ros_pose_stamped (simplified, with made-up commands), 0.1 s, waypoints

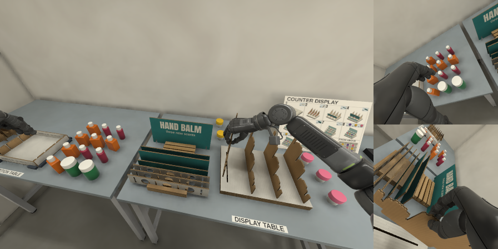R 509 -224 1042, 19 9 -98, 33 93 15, 0, tips 16 38 124, 23 54 125, 7 53 125, -10 43 56, -22 42 51. L 358 429 1215, 0 0 -100, -100 0 0, 96, tips 15 12 123, 21 -106 124, 4 -106 125, -13 -107 122, -28 -104 102. Base. Head -3 39. Camera 77 -5 1490, 78 -5 -62, -6 -100 0
right_pose: {position: {x: 0.5086, y: -0.2239, z: 1.0422}, orientation: {x: 0.176, y: 0.979, z: 0.062, w: 0.087}}
right_gripper: {position: 0.0003}
right_thumb: {thumb_x: 0.0158, thumb_y: 0.0378, thumb_z: 0.1244}
right_index: {index_x: 0.0230, index_y: 0.0536, index_z: 0.1250}
right_middle: {middle_x: 0.0066, middle_y: 0.0526, middle_z: 0.1251}
right_ring: {ring_x: -0.0099, ring_y: 0.0431, ring_z: 0.0562}
right_little: {little_x: -0.0219, little_y: 0.0417, little_z: 0.0509}
left_pose: {position: {x: 0.3579, y: 0.4290, z: 1.2152}, orientation: {x: -0.707, y: 0.707, z: -0.003, w: 0.000}}
left_gripper: {position: 0.0960}
left_thumb: {thumb_x: 0.0151, thumb_y: 0.0120, thumb_z: 0.1231}
left_index: {index_x: 0.0211, index_y: -0.1057, index_z: 0.1242}
left_middle: {middle_x: 0.0040, middle_y: -0.1062, middle_z: 0.1253}
left_ring: {ring_x: -0.0125, ring_y: -0.1069, ring_z: 0.1215}
left_little: {little_x: -0.0281, little_y: -0.1044, little_z: 0.1022}
base: {forward: 0.0000, left: 0.0000, turn_left: 0.000}
head: {pan: -0.061, tilt: 0.672}

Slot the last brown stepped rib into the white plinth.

right_pose: {position: {x: 0.4958, y: -0.2311, z: 1.0019}, orientation: {x: 0.113, y: 0.988, z: 0.074, w: 0.079}}
right_gripper: {position: 0.0000}
right_thumb: {thumb_x: 0.0168, thumb_y: 0.0534, thumb_z: 0.1185}
right_index: {index_x: 0.0225, index_y: 0.0474, index_z: 0.1226}
right_middle: {middle_x: 0.0060, middle_y: 0.0461, middle_z: 0.1217}
right_ring: {ring_x: -0.0101, ring_y: 0.0426, ring_z: 0.0560}
right_little: {little_x: -0.0210, little_y: 0.0404, little_z: 0.0519}
left_pose: {position: {x: 0.3580, y: 0.4292, z: 1.2152}, orientation: {x: -0.707, y: 0.707, z: -0.003, w: 0.000}}
base: {forward: -0.0001, left: 0.0005, turn_left: 0.000}
